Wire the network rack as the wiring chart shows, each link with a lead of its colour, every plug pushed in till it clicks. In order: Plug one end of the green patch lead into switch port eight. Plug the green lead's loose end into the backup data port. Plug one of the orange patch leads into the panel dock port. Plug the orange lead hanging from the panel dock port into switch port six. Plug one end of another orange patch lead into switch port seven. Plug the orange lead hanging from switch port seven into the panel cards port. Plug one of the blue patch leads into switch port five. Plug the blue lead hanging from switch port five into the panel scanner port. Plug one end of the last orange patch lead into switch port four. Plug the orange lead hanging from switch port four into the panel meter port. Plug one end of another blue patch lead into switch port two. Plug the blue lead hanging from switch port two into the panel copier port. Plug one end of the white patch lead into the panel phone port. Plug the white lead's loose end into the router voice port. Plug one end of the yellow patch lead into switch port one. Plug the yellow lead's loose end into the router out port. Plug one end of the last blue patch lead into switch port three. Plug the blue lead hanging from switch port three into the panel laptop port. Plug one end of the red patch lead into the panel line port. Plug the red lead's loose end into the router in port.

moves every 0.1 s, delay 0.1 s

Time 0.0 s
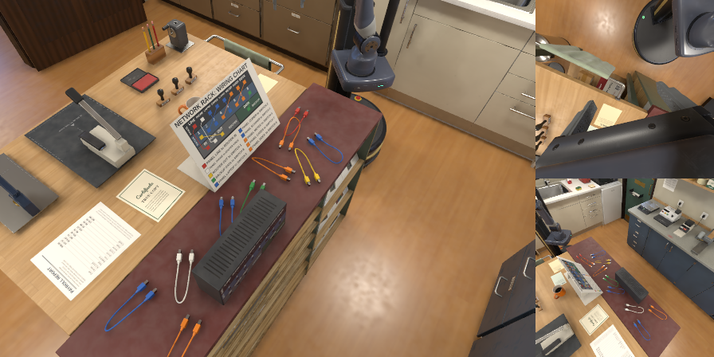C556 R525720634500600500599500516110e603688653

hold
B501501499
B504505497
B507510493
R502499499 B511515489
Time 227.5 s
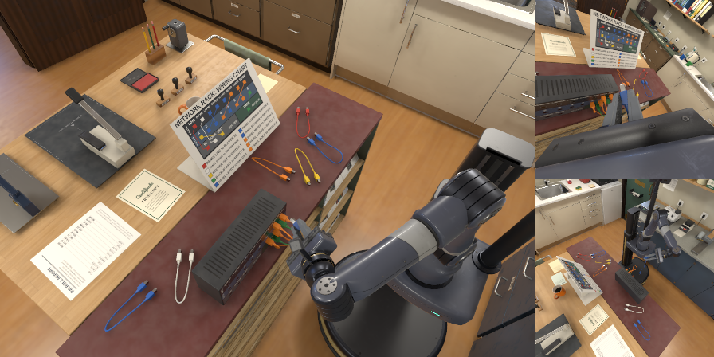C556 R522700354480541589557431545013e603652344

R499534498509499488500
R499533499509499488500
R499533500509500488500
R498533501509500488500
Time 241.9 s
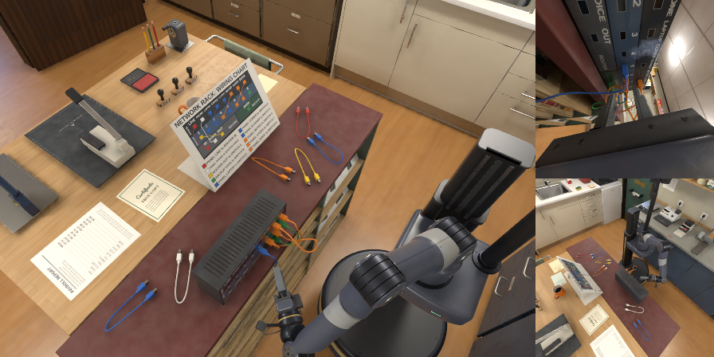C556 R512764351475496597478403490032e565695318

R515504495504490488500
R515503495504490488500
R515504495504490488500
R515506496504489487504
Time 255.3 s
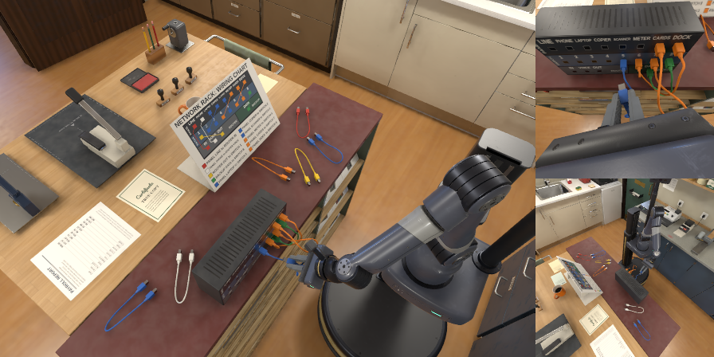C556 R520753353440570539540484590015e608650352

R489498508492510505500
R488500509494508503500
R488500509497505502500
R487500509499502501500
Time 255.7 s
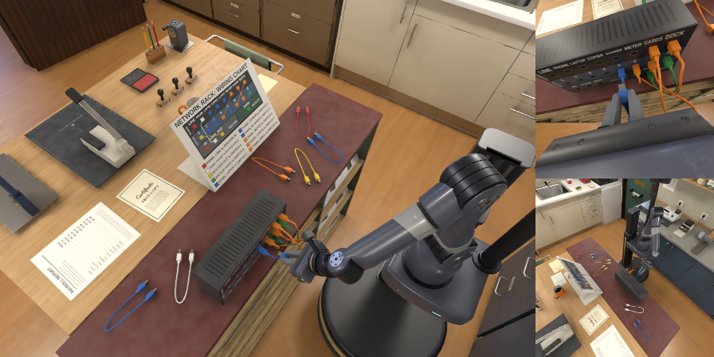C556 R515752356441570539554498584015e606650352

R487501509
R486501509
R487501508
R489500508
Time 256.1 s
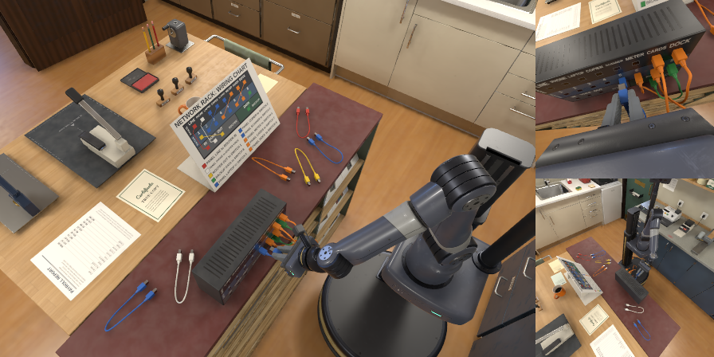C556 R509752360441570540556499583015e602651353

R491501507
R494500505
R496499503
hold
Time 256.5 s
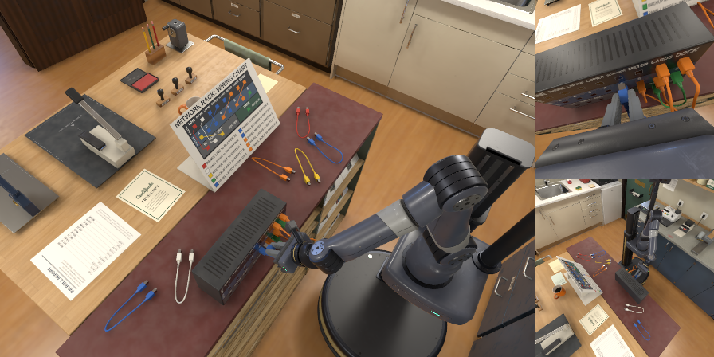C556 R505752362441570540556499583015e599652354

hold
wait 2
R500500500
R499501501
R497501501
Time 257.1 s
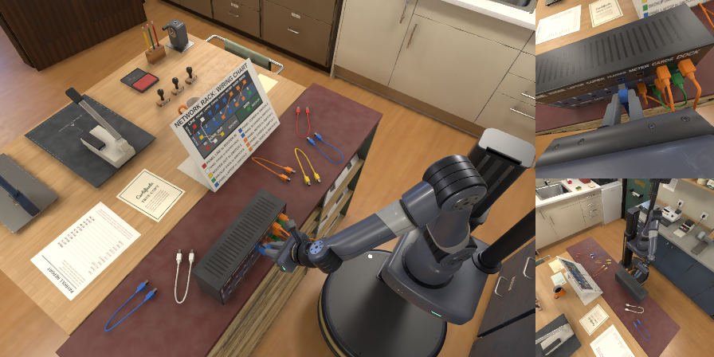C556 R504752363441570540555499583015e598653354

R497501501
R497500501
R497500501
R498499501
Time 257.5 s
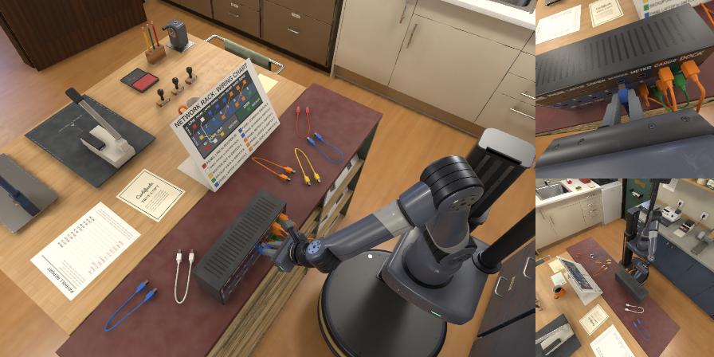C556 R503753363441570540555499583015e597653354

R498499501
R498499501
R499499501
R499499501
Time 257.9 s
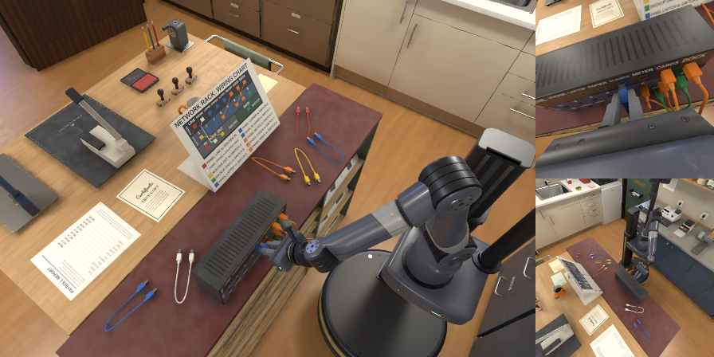C556 R502753363441570540556499583015e596653354

R499500501
R499500501
R498500502
R497500502
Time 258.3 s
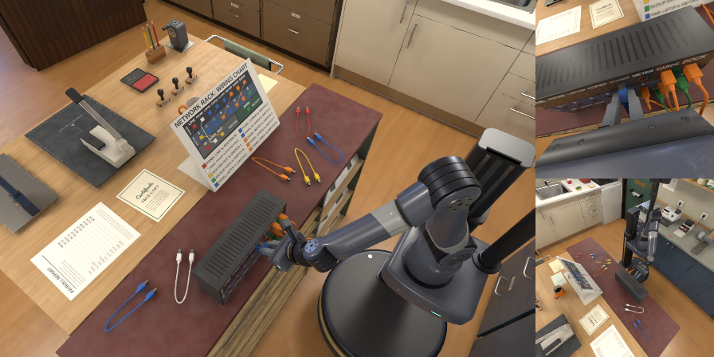C556 R502753364441570540556499583015e596654354

R497500502
R497500502
R497500502
R497500502
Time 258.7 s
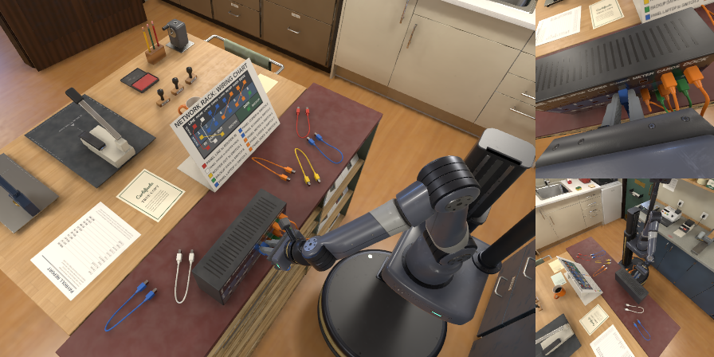C556 R501753364441570540556499583015e596654354

hold
R497500502
hold
R496500502
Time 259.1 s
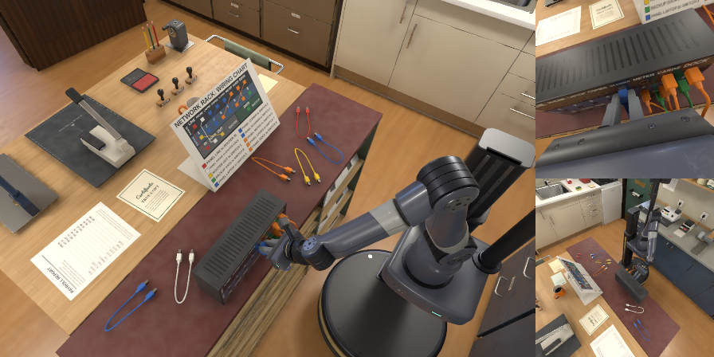C556 R500753365441570540556499583015e595654354

R495500503
R495500503
R495500503
R495500503
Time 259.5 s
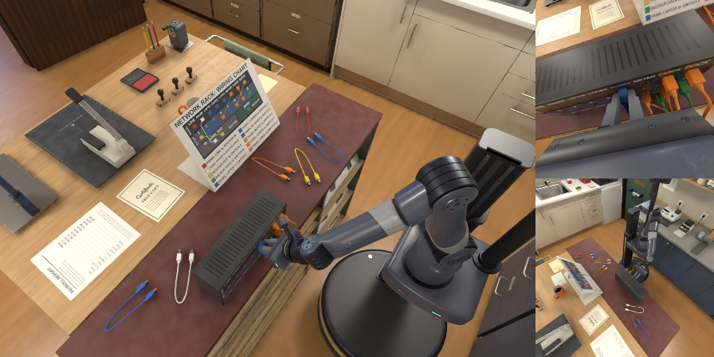C556 R500753365441571540556499583015e595654354

hold
R496500503
hold
hold
R497501501
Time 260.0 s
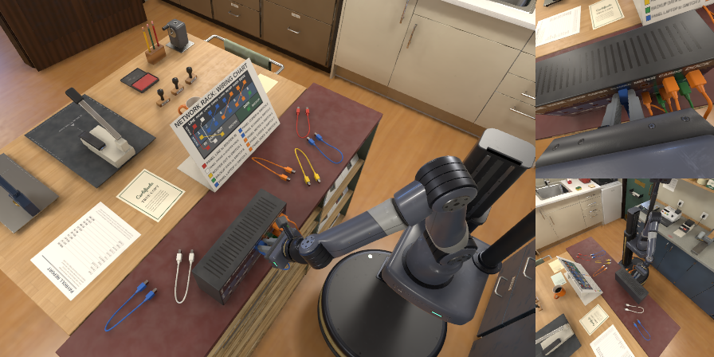C556 R499753365441571540556499583015e595654354

R498501500
R500501499
R501501499
hold
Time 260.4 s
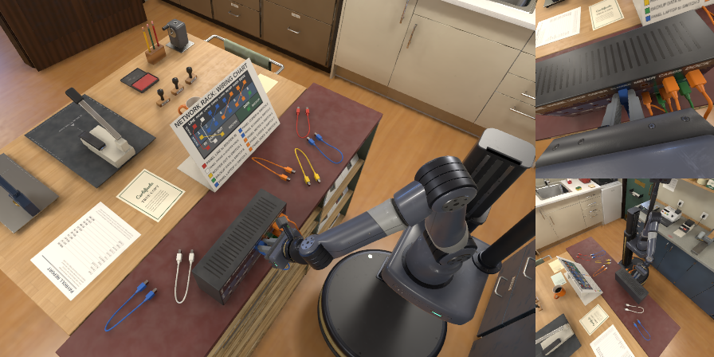C556 R499753365441570540556499583015e595654354

hold
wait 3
R501501499499500500515
R501501499499500500514
hold
